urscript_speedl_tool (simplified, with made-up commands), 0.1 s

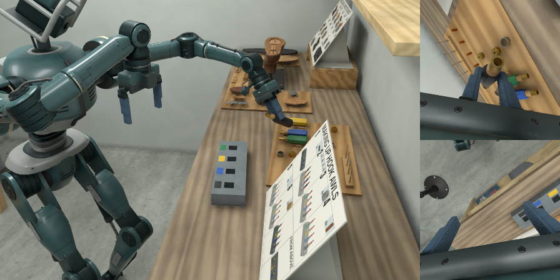R -190 451 983, 0 100 0, 56 0 83, 110. L 227 604 1247, 43 80 -41, -31 56 77, 28. Base. Camera 1565, -1 48 87, 100 2 0

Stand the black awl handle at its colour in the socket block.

right: speedl(in_tool([0.000, 0.000, 0.000, 0.00, 0.00, 0.00]), a=5)
right: rq_move(0)
left: speedl(in_tool([0.256, -0.083, 0.044, -0.04, 0.59, -1.09]), a=5)
left: rq_move(217)
set_base([0.000, 0.000, 0.00])
